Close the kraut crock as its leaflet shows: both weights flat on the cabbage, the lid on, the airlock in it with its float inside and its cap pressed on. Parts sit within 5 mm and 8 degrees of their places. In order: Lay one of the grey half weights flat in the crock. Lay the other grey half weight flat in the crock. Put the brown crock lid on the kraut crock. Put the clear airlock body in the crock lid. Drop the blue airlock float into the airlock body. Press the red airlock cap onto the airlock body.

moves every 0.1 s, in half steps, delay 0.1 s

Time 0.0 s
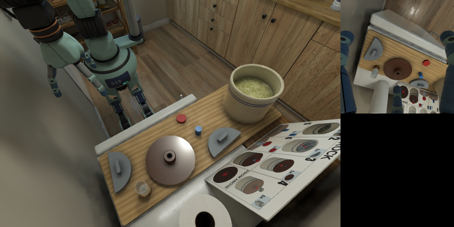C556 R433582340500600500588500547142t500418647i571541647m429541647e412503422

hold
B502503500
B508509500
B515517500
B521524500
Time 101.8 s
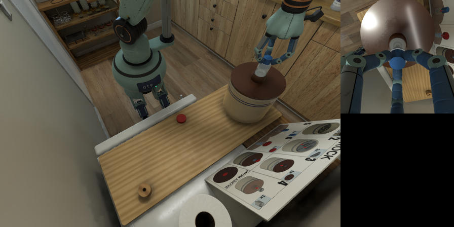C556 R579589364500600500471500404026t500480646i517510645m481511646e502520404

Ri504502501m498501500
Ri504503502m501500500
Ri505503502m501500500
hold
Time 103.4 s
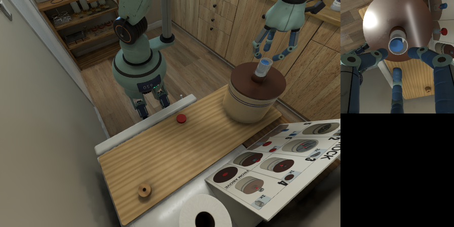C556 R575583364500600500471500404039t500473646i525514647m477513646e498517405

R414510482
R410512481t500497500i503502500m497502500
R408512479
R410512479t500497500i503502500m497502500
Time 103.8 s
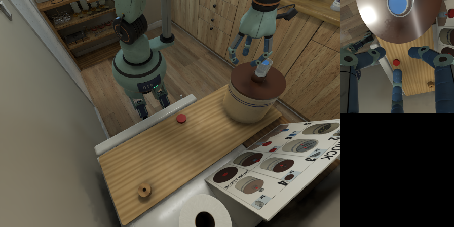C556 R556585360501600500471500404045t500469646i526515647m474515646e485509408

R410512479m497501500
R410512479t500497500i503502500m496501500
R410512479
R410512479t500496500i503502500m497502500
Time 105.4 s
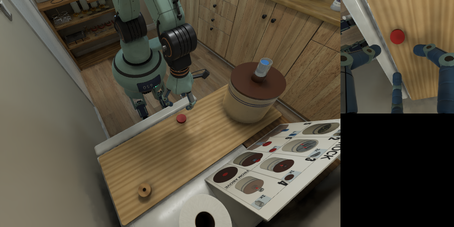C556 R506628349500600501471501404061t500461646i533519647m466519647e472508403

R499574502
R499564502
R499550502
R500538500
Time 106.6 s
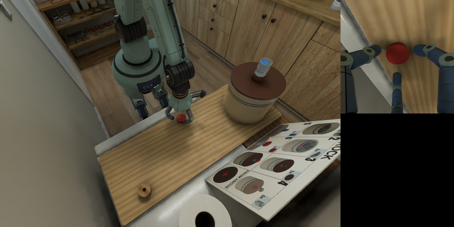C556 R506648350500600500471500404061t500461646i533519647m466519647e479515392

R498508499
R498512499
R500514500
R500514500
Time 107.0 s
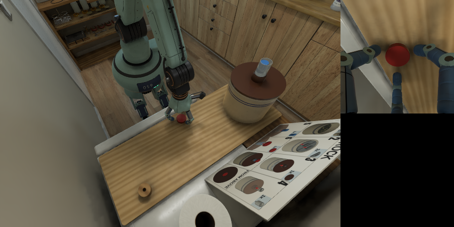C556 R506651350500600500471500404061t500461646i533519647m466519647e480516390

R501512498
hold
R500502500
hold
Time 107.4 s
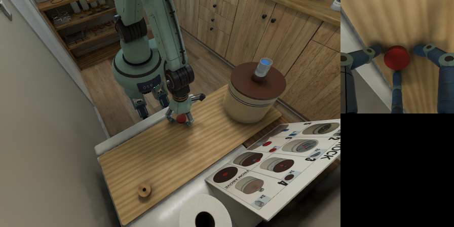C556 R506653349500600500471500404061t500461646i533519647m466519647e481517389

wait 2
Rt500504500i495497500m504498500
hold
Rt500504500i495497500m504498500
Rt500504500i495497500m504498500
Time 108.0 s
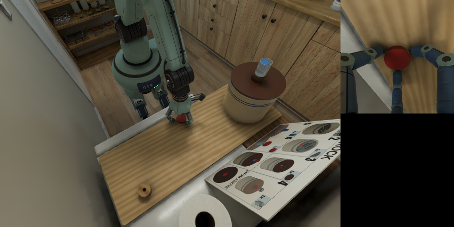C556 R506653349500600500471500404053t500465646i529517647m470517646e481517389

Rt500504500i495497500m504498500
Rt500504500i495497500m504498500
Rt500504500i495497500m504498500
Rt500504500i495497500m504498500
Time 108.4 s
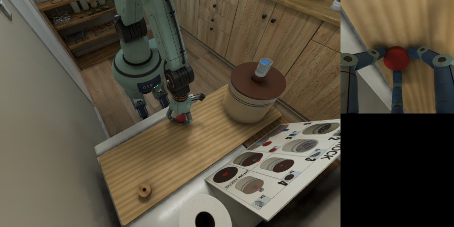C556 R506653349500600500471500404044t500469646i524514647m474515646e481517389

Rt500499500i499499499m500499500
Rt500506498i491495496m508495497
Rt500513495i483490491m516491492
Rt500519493i478487488m522488489
Ri479488489
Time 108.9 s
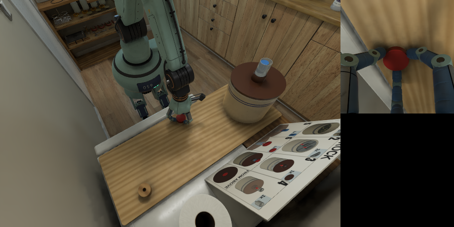C556 R506653349500600500471500404039t500471646i522513646m476514646e481517389

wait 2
Rt500517493
R502496501
R502492501
R500490500
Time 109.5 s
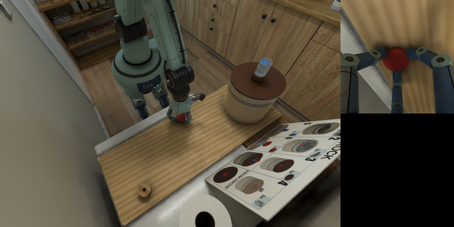C556 R506652349500600500471500404039t500471646i522513646m476514646e481517389

R498488499
R500484500
R500484500
R500488500
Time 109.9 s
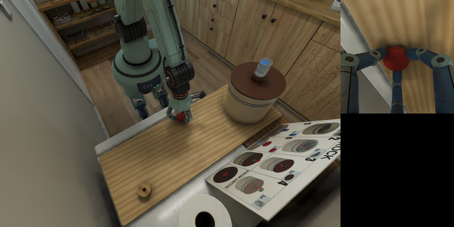C556 R506649349500600500471500404039t500471646i522513646m476514646e479515392

R500492500
hold
R500498500
hold
hold
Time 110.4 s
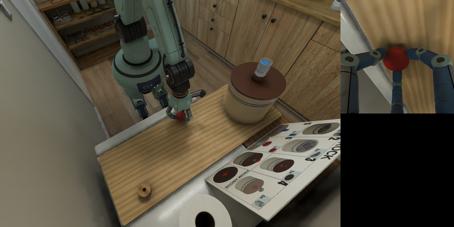C556 R506648350500600500471500404039t500471646i522513646m476514646e479514392

Ri480487490m520488491
hold
R501498498
R501492498
R500486500
R499478502
R499470502
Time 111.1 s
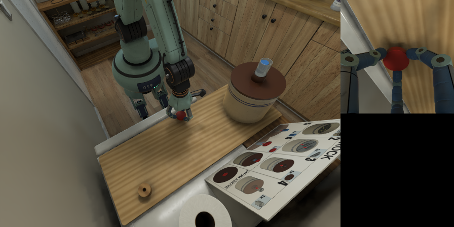C556 R506646349500600500471500404039t500471646i522513646m476514646e478514393

R502466501
R502458501
R502450501
R504440501
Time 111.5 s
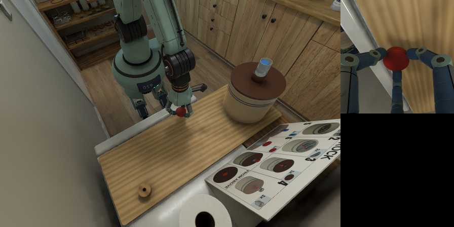C556 R506637350500600500471500404039t500471646i522513646m476514646e474509400

R506434500
R504428499
R501424498
R500420500
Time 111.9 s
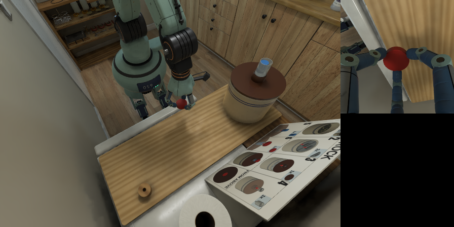C556 R507622350500600500471500404039t500471646i522513646m476514646e469505408

R499416502
R506418502
R514418502
R524422503
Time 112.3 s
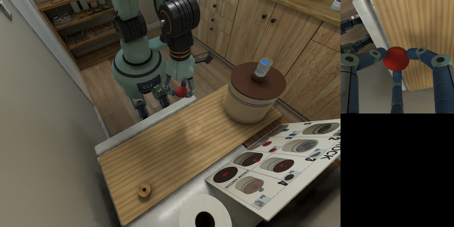C556 R507605350501600500471500404039t500471646i522513646m476514646e465502414

R536424506
R545434508
R556442509
R565454512
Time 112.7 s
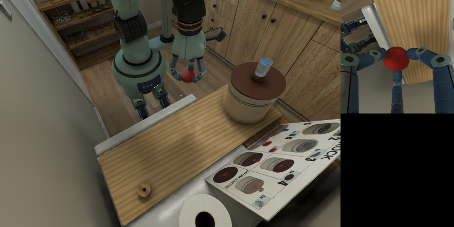C556 R516587351500600500471500404039t500471646i522513646m476514646e465501417

R573468514
R579478516
R581484516
R583492517
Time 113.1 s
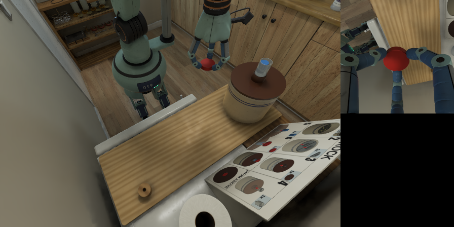C556 R532580354500600500471500404039t500471646i522513646m476514646e472504413

R584500517
R581502516
R583500517
R581500516
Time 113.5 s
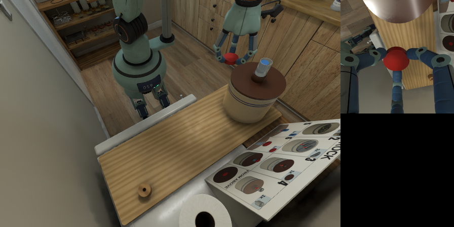C556 R548580357500600500471500404039t500471646i522513646m476514646e480507410

R579500516
R570498515
R565498514
R559498512
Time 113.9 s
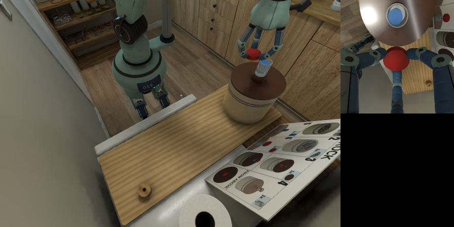C556 R566579361500600500471500404039t500471646i522513646m476514646e492513406

R553500513
R541508509
R529516506
R516520502
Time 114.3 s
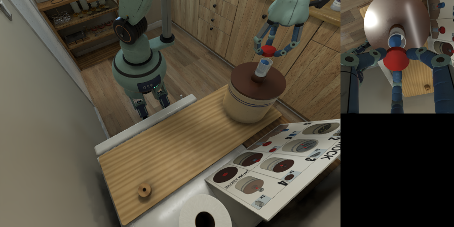C556 R577580363500600500471500404039t500471646i522513646m476514646e501519405

R504520501
R500516500
R500510500
hold
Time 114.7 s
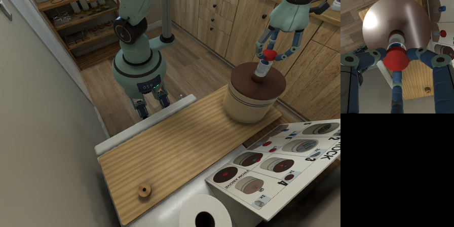C556 R579584364500600500471500404039t500471646i522513646m476514646e502520404

hold
hold
R502506501
R502510501
R502512501
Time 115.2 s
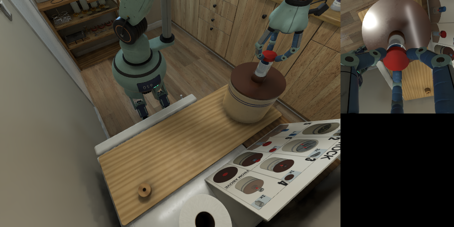C556 R579585364500600500471500404039t500471646i522513646m476514646e502520404

R500512500
R500512500
R500512500
R500512500
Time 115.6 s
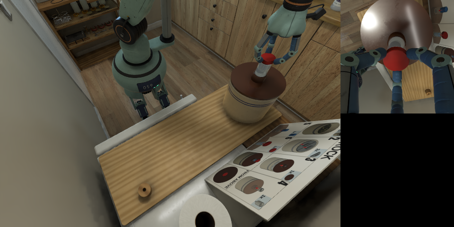C556 R579588364500600500471500404039t500471646i522513646m476514646e502520404

R502510501
R502508501
R500506500
R500506500t500518493i481487491
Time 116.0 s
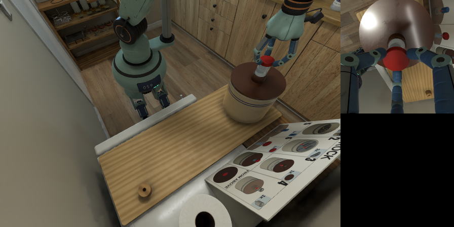C556 R579590364500600500471500404039t500471646i522513646m476514646e503521404

R500506500
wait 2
R500506500
R500508500
R500510500
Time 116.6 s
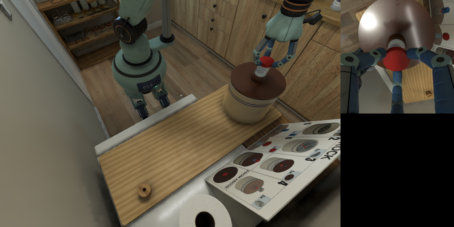C556 R579591364501600500471500404039t500472646i523513646m476514646e503521404

R500514500
R500516500
R501516498
R501516498
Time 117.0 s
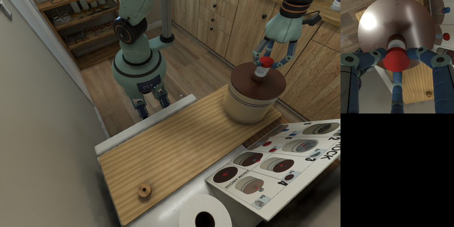C556 R579591364501600500471500404038t500472646i523512646m477514645e503521404

R500516500
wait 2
R500512500
R500508500i480489491m518488492
R500506500
R500502500
R500500500
R499498502
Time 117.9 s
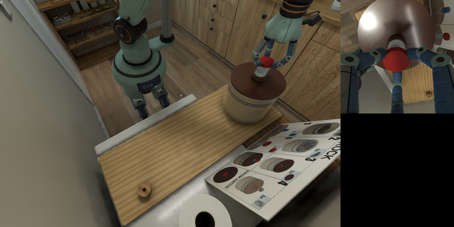C556 R579591364500600500471500404038t500472646i523512646m477514645e503521404

R499498502
R499498502
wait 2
R500496500
R502494501i479488489
hold
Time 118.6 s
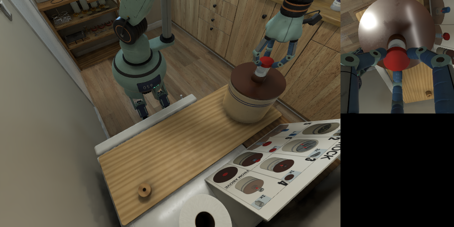C556 R579591364500600500471500404039t500472646i523513647m476514646e503521404

hold
hold
R498498501
R498500501
R498502501
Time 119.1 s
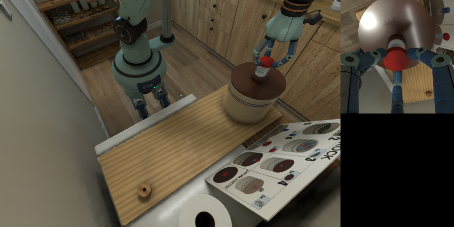C556 R580591364500600500471500404039t500472646i523513646m476514646e503521404

R498504501t500513495i484491493m515490494
Rt500505498i494497498m505497498
Rt500499500i501500500m499500500
Rt500497500i502501500m497501500
Rt500495500i504502500m495502500
R500502500t500488500i511507499m490505500
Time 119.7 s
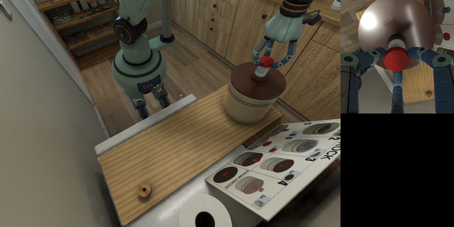C556 R579591364500600500471500404043t500470646i525514647m475515646e502520404

Rt500492501
Ri507504500
Ri502501500
hold
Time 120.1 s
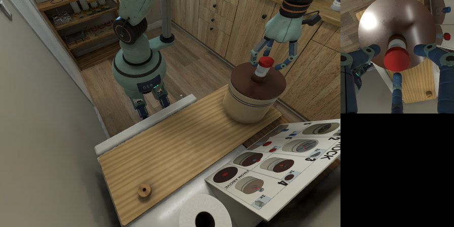C556 R579591364500600500471500404064t500460647i535520646m466520646e502520404

hold
R500496500
R500490500m500500501
R500480500
R500470500
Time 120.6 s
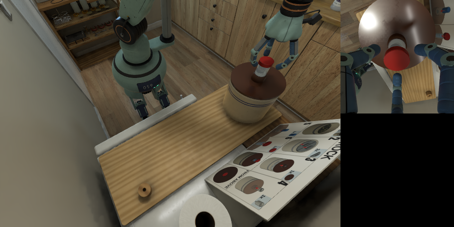C556 R579590364500600500471500404065t500460647i535520646m465520646e502520404

R496458499
R488454499t500499500
R465462490
R443476482
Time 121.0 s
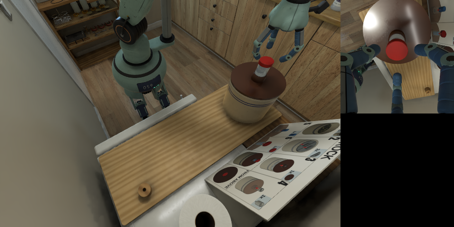C556 R578582364500600500471500404065t500460647i535520646m465520647e501519405

R425488477m499500500
R417494477t500499500i501501501
R417496477
R421496478i501501500
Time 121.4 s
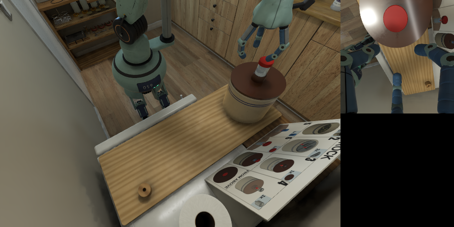C556 R563579360501600500471500404066t500459647i535520646m465520647e490512407

R425498477m499501500
R425498477t500499500
R425500479
R426502484
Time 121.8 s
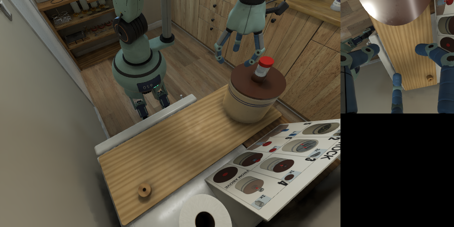C556 R546578355501600500471501404067t500459647i536521647m464521647e479507410

R435502486
R444500486t500499500i501500500
R455500490
R467500493
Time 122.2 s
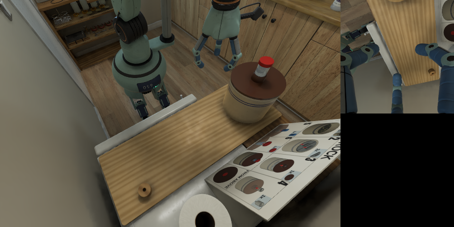C556 R530578351501600500471501404068t500458647i537521646m464521647e470503414

R477498494
R487498494
R495500496
R498500499
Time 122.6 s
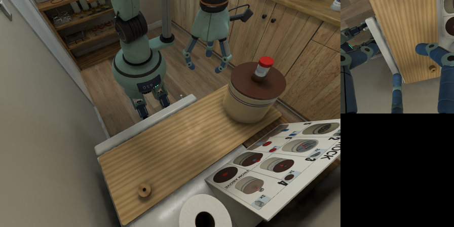C556 R526578350501600500471500404069t500457647i537521646m464521647e468503414

hold
hold
hold
hold
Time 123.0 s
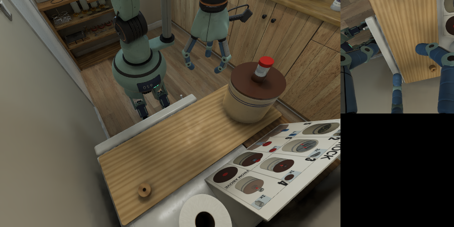C556 R526578350500600500471500404069t500457647i537521646m464521647e468503414

hold
hold
hold
hold
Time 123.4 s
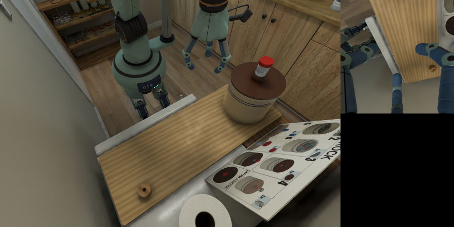C556 R526578350500600500471500404069t500457647i537521646m464521647e468503414

done
